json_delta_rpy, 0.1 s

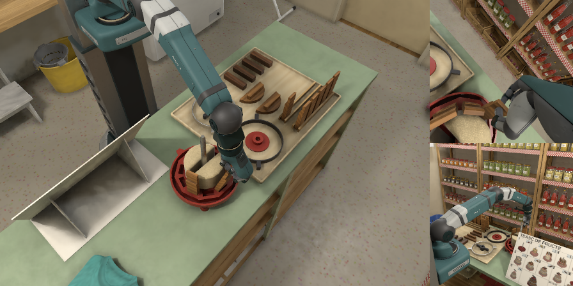R 738 -66 156, -38 -15 -91, 90 16 -40, 1, tips 18 34 107, 19 56 107, 6 45 63. Base. Camera 1064 -397 992, -43 36 -83, 65 76 0

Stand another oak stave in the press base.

{"arm": {"position": {"x": -2.4, "y": 0.8, "z": -1.5}, "rotation": {"roll": 0.2, "pitch": 2.0, "yaw": -0.4}, "grip": 0.00}}
